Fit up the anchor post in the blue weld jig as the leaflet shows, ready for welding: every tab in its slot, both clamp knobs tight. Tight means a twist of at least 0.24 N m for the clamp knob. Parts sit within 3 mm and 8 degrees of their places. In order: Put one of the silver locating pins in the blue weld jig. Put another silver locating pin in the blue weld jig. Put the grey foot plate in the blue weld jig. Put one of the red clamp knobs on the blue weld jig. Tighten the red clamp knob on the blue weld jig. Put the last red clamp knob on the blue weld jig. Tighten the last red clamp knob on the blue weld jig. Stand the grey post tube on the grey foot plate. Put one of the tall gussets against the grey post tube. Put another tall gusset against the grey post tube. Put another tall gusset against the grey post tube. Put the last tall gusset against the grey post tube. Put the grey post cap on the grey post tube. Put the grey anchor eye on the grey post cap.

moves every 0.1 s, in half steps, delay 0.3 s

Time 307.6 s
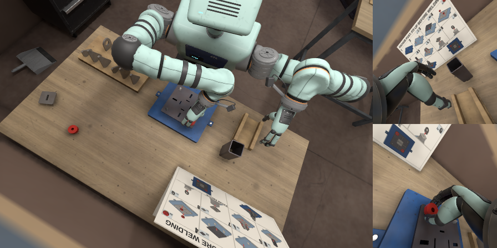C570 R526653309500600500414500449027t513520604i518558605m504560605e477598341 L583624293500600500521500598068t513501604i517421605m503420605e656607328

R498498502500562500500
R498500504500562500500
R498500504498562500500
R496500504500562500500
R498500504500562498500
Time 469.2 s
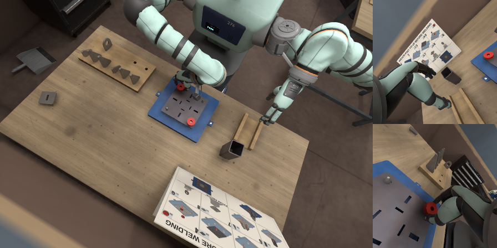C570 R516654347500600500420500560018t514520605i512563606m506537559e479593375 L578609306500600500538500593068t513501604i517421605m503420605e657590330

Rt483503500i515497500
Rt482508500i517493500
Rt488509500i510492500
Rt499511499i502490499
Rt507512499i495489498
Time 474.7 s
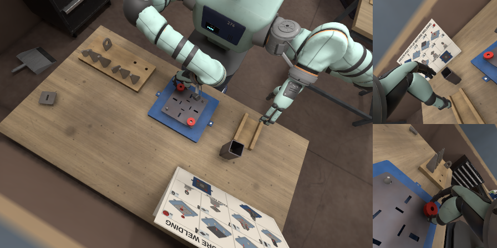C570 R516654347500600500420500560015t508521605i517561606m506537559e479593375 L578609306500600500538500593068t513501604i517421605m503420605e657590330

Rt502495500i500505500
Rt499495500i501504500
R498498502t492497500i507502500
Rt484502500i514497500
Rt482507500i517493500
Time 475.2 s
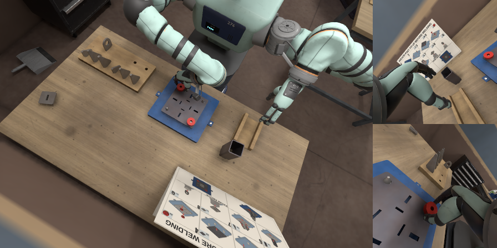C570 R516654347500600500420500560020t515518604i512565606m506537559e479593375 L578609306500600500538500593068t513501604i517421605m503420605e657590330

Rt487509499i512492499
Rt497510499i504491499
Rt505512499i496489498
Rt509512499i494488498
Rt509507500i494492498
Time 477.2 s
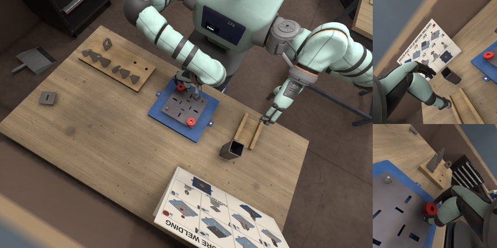C570 R516654347500600500420500560022t515517604i511565606m506537559e479593375 L578609306500600500538500593068t513501604i517421605m503420605e657590330

Rt492510500i507491500
Rt502511500i499490499
Rt509513499i494488497
Rt511508500i494491498
Ri494493498
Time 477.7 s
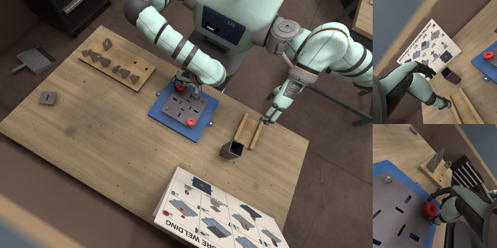C570 R516654347500600500420500560010t495524604i530557606m506537559e479593375 L578609306500600500538500593068t513501604i517421605m503420605e657590330

Rt510506500i493493498
Rt510506499i492493498
Rt511506498i492493497
Rt512507497i492492497
Rt512508497i492492497
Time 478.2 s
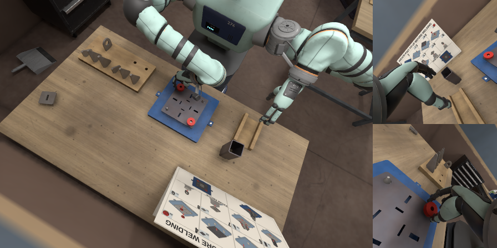C570 R516654347500600500420500560010t500525605i525557606m506537559e479593375 L578609306500600500538500593068t513501604i517421605m503420605e657590330

Rt512510497i493491498
Rt510511497i495490498
Rt505500500i496501500
Rt503497500i498503500
Rt502495500i498504500
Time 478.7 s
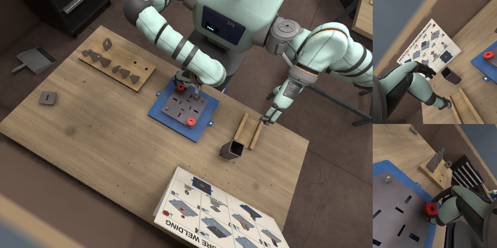C570 R516654347500600500420500560016t511521604i515561606m506537559e479593375 L578609306500600500538500593068t513501604i517421605m503420605e657590330

Rt499496500i502503500
Rt491499500i509501500
Rt484504500i516496500
Rt482508499i517493499
Rt488509499i510492499
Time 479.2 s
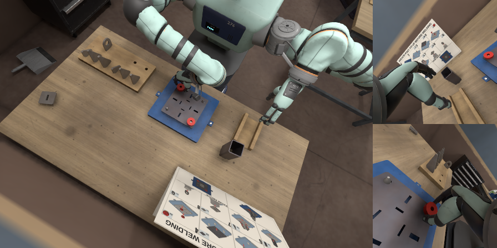C570 R516654347500600500420500560023t514516605i513565606m506537559e479593375 L578609306500600500538500593068t513501604i517421605m503420605e657590330

Rt498510499i502491499
Rt506512500i495489499
Rt509512499i493488498
Rt510507500i494492498
Rt510506500i494493498
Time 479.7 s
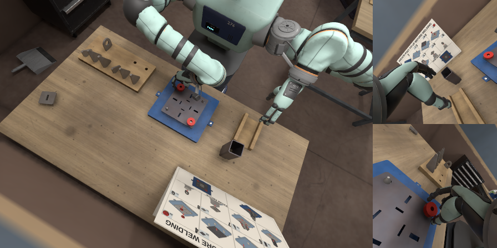C570 R516654347500600500420500560007t497527604i529555605m506537559e479593375 L578609306500600500538500593068t513501604i517421605m503420605e657590330

Rt511505499i493493497
Rt512506498i492493497
Rt512506498i491493498
Rt513508498i491492498
Rt513509498i492491498
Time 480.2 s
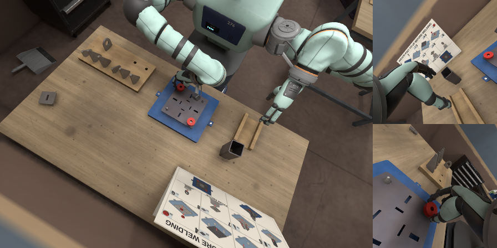C570 R516654347500600500420500560010t500525604i526557605m506537559e479593375 L578609306500600500538500593068t513501604i517421605m503420605e657590330

Rt511511497i494490498
Rt509511497
Rt504499500i497502500
Rt502495500i498504500
Rt500495500i500504500
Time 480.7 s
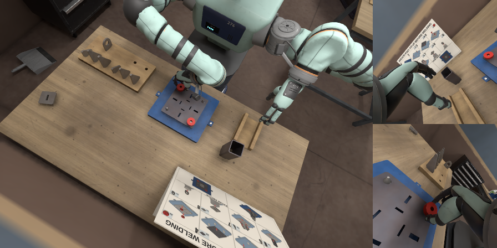C570 R516654347500600500420500560016t512521605i513561606m506537559e479593375 L578609306500600500538500593068t513501604i517421605m503420605e657590330

Rt494497499i506502499
Rt486502499i513498499
Rt482507500i517494500
Rt485509500i513492500
Rt494510500i505491500
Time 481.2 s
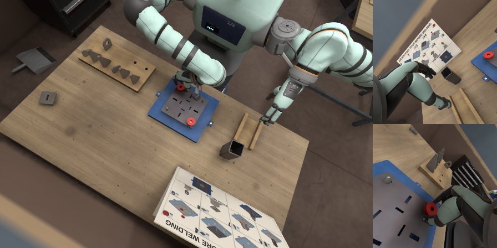C570 R516654347500600500420500560023t511516604i515565605m506537559e479593375 L578609306500600500538500593068t513501604i517421605m503420605e657590330

Rt504511500i498490499
Rt509512499i494489498
Rt510507500
Ri494492498
Rt510506499i493493498
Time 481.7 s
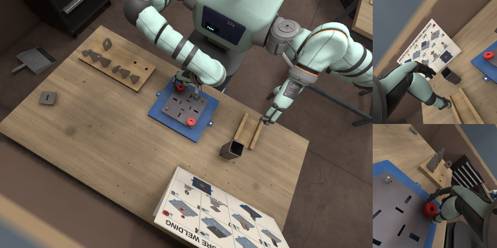C570 R516654347500600500420500560007t497527605i529555605m506537559e479593375 L578609306500600500538500593068t513501604i517421605m503420605e657590330

Rt511506499i492493498
R500498502t512506498i491493497
Rt513507497i492493497
Rt513509497i492491497
Rt512510497i493490498
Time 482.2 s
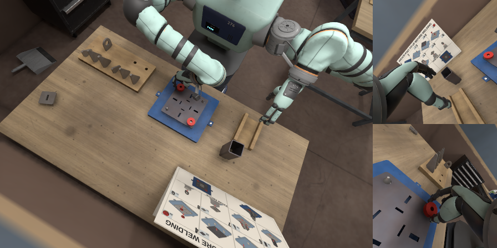C570 R516654347500600500420500560011t501524605i524558606m506537559e479593375 L578609306500600500538500593068t513501604i517421605m503420605e657590330

Rt510511497
Rt505499500i496500500
Rt503496500i498503500
Rt502495500i499504500
Rt497497500i503503500
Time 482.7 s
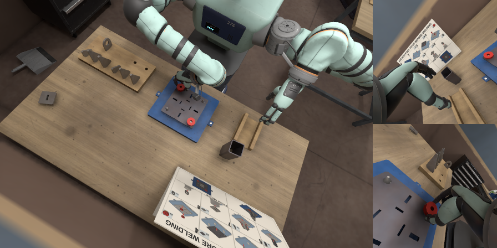C570 R516654347500600500420500560016t513521604i512562606m506537559e479593375 L578609306500600500538500593068t513501604i517421605m503420605e657590330

Rt489500500i511500500
Rt483505500i517495500
Rt483508500i516492500
Rt490509499i508491499
Rt500511500i500490499
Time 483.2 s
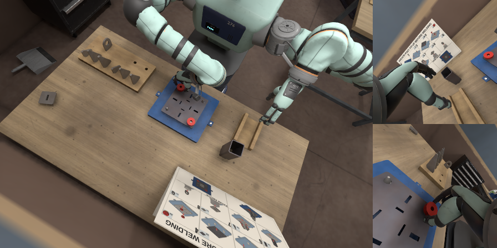C570 R516654347500600500420500560022t508517605i518565606m506537559e479593375 L578609306500600500538500593068t513501604i517421605m503420605e657590330

Rt507512500i494489498
Rt509511499i494489498
Rt509506500i494492498
Rt510506499i494493498
Rt511505499i493493498
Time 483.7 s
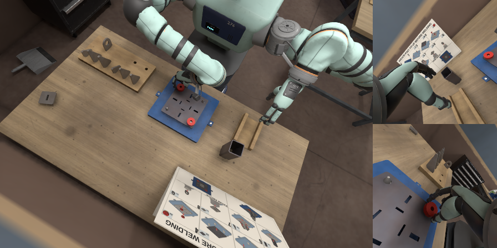C570 R516654347500600500420500560006t497527605i528555605m506537559e479593375 L578609306500600500538500593068t513501604i517421605m503420605e657590330

Rt512506498i492493497
Rt512507498i491493497
Rt512508497i491492497
Rt512509497i492491497
Rt511511497i494489498
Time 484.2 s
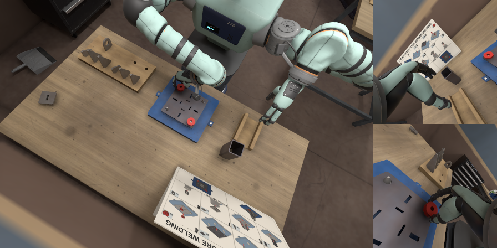C570 R516654347500600500420500560012t502523604i523559606m506537559e479593375 L578609306500600500538500593068t513501604i517421605m503420605e657590330

hold
Rt504498500i498502500
Rt502495500i499504500
Rt500495500i501504500
Rt493498500i508502500
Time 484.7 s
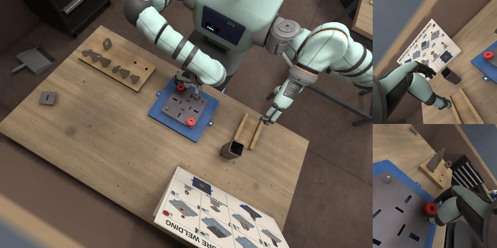C570 R516655347500600500420500560017t513520604i512562606m506537559e479593375 L578609306500600500538500593068t513501604i517421605m503420605e657590330

Rt485503500i515497500
Rt481507500i517493500
Rt487509500i512492500
Rt496510499i503491499
Rt505512499i496489498
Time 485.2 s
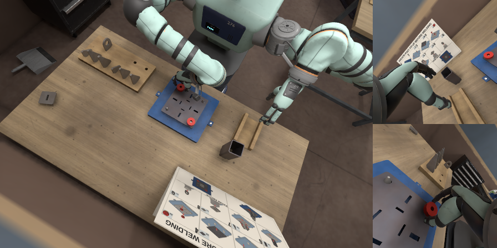C570 R516654347500600500420500560021t504517605i522564606m506537559e479593375 L578609306500600500538500593068t513501604i517421605m503420605e657590330

Rt509512499i493488497
Rt509507500i494492498
Rt509506500
Rt510505499i493493498
Rt511505499i492493498
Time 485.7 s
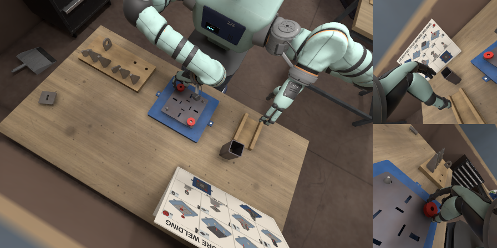C570 R516654347500600500420500560006t497528604i528555605m506537559e479593375 L578609306500600500538500593068t513501604i517421605m503420605e657590330

Rt512506498i491493498
Rt513507497i492492497
Rt513509497i493491497
Rt512510497i494490497
Ri496489498
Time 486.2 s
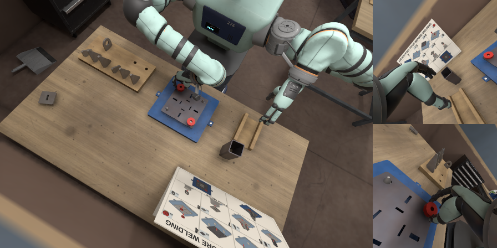C570 R516654347500600500420500560013t503523604i521559606m506537559e479593375 L578609306500600500538500593068t513501604i517421605m503420605e657590330

Rt504499500i496501500
Rt503496500i498504500
R498498502t501496500i499504500
Rt496497500i505503500
Rt487500500i512499500
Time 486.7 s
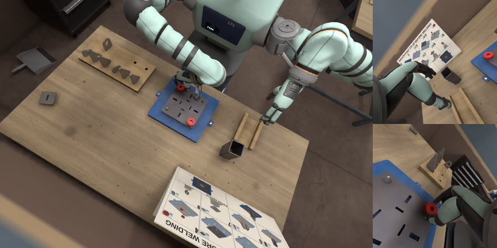C570 R516654347500600500420500560018t514519604i512563606m506537559e479593375 L578609306500600500538500593068t513501604i517421605m503420605e657590330

Rt482505500i517494500
Rt484508499i515492500
Rt492510499i507491499
Rt502511500i499490499
Rt508512500i494488498
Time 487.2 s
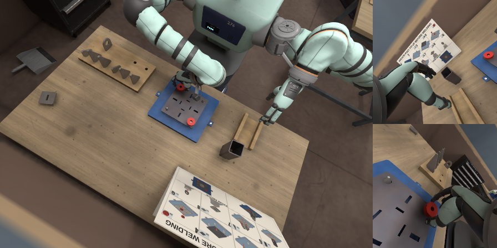C570 R516655347500600500420500560019t500518605i526562606m506537559e479593375 L578609306500600500538500593068t513501604i517421605m503420605e657590330

Rt510508500i494491498
Rt509506500i494493498
Rt510506499i494494498
Rt511506499i493494498
Rt512506498i492494497
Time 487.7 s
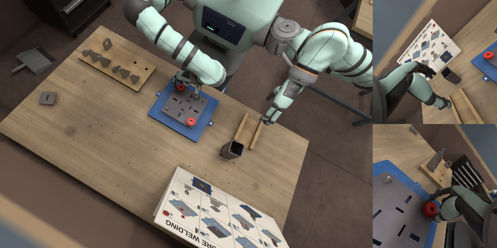C570 R516655347500600500420500560006t498527604i528554605m506537559e479593375 L578609306500600500538500593068t513501604i517421605m503420605e657590330

Rt512507498i491493498
Rt512508497i491492497
Rt512510497i493491498
Rt511511497i495490498
Rt506500500i496501500
